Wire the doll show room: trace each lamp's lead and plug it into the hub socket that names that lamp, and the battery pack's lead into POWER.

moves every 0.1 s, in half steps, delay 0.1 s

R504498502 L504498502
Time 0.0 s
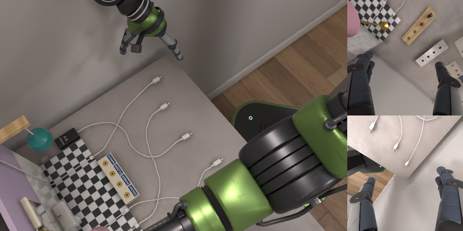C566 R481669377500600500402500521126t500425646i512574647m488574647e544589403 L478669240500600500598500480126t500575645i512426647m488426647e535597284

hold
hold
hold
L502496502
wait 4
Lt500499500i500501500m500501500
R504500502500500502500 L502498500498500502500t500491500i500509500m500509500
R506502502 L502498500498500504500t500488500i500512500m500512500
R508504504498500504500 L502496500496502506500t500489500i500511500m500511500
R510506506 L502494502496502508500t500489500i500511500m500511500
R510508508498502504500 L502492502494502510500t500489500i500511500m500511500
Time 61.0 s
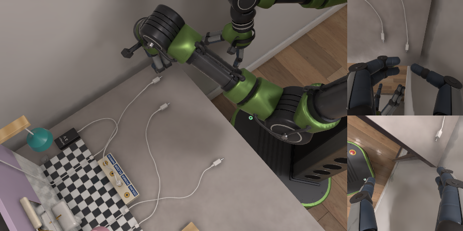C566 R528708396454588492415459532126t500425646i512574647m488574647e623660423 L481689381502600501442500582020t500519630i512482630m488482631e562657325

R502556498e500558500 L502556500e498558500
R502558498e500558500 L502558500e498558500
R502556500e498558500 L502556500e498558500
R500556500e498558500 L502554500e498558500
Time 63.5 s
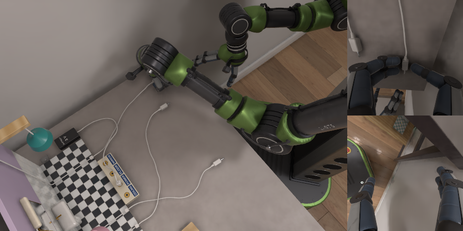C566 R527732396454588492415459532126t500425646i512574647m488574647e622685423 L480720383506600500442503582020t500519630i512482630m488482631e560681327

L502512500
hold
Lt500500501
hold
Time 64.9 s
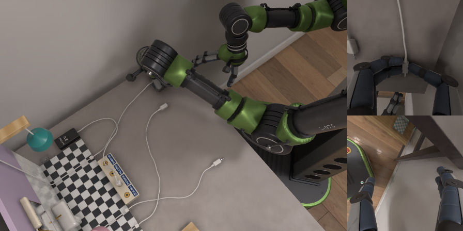C566 R528732396454588492415459532126t500425646i512574647m488574647e622685423 L480721383506600501442503582009t500514629i512488630m488488631e560681327

hold
hold
hold
hold
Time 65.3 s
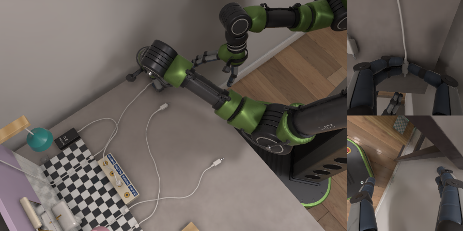C566 R528732396454588492415459532126t500425646i512574647m488574647e622685423 L480721383506600500442503582008t500513628i512488630m488488631e560681327

hold
L504494498
L504486496
L502478498
L502474498
L502480500t500498500i500502500m500502499
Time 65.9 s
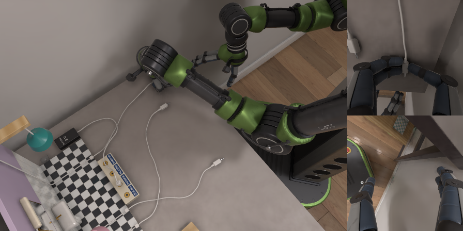C566 R527732396454588492415459532126t500425646i512574647m488574647e622685423 L480720382506600500442503582008t500513629i512488630m488488631e560681327

L502488500
hold
Lt500498499
hold
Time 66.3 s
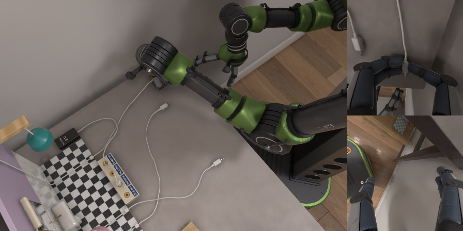C566 R527732396454588492415459532126t500425646i512574647m488574647e622685423 L480717382506600500442503582008t500513629i512488631m488488631e560681327

hold
L502494494498500502500
L502490488496500506500
L500486480492502510500
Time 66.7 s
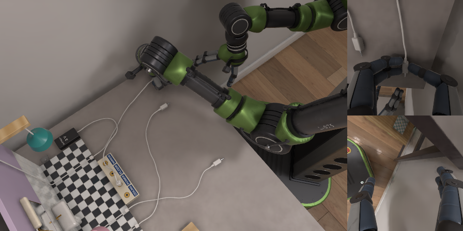C566 R527732396454588492415459532126t500425646i512574647m488574647e622685423 L480717382506600500442504582008t500513629i512488631m488488631e560681327

L498484476492502512500
L498482470490502514500
L498480468490502516500
L500478464488504516500
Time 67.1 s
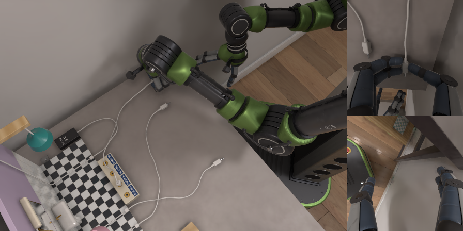C566 R527732396454588492415459532126t500425646i512574647m488574647e622685423 L479715379501600496443503582008t500513629i512488631m488488631e562682326

L502476462488504518500
L502474458486504520500
L501474454486504520500
L501474450484504522500
